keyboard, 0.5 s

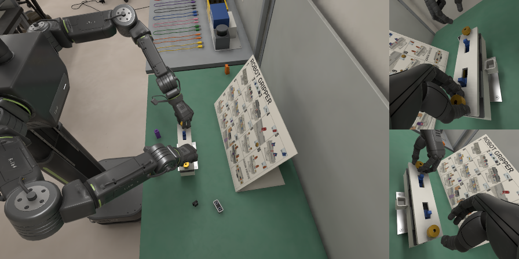R -80 735 361, 0 100 0, 67 0 74, 28, tips 13 19 104, 20 60 106, 6 59 105, -9 34 55, -18 33 50. L -98 790 557, -1 100 0, -64 -1 77, 16, tips 18 -17 105, 22 -43 105, 7 -48 106, -8 -36 47, -18 -35 42. Base. Camera 912, -5 83 56, 100 7 0

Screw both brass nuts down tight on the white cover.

R> d1 L> a2 r1 w1 q4 z16 thumb -3 6 0 index 0 -18 0 middle 0 -11 0 ring 0 0 2 little -1 0 2
